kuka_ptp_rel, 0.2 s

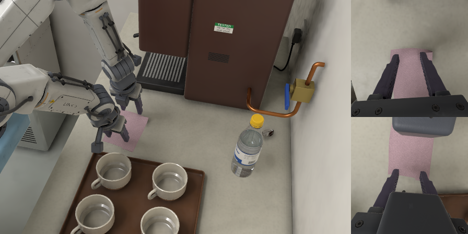R joints -61 60 75 20 25 -40, 543 374 42, 4 38 -93, 100 -10 0, 42. L joints 40 40 125 -81 13 -56, 555 487 42, 3 31 -95, 100 -9 0, 42. Torso joints 766. Camera 787 -284 893, -8 67 -74, 98 19 6

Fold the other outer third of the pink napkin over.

R: PTP_REL {A1 -0.94, A2 -0.48, A3 1.45, A4 0.11, A5 -1.13, A6 0.65}
L: PTP_REL {A1 1.15, A2 -0.08, A3 1.26, A4 -6.83, A5 -0.08, A6 5.83}
